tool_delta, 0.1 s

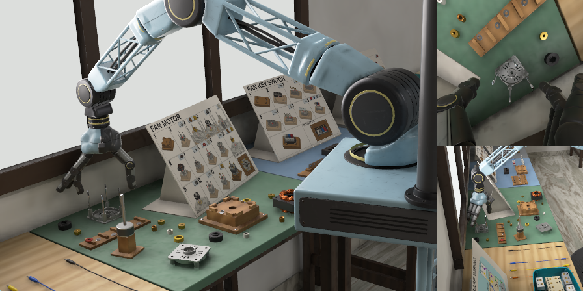R -363 622 1756, -1 100 0, -99 -1 -15, 125, tips 0 -76 176, 30 124 157, 0 72 178, -30 110 169. Base. Camera 1524, -2 29 96, 100 6 0

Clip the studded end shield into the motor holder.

R493506523501500510503t500499499i500501499m500503499r500522481
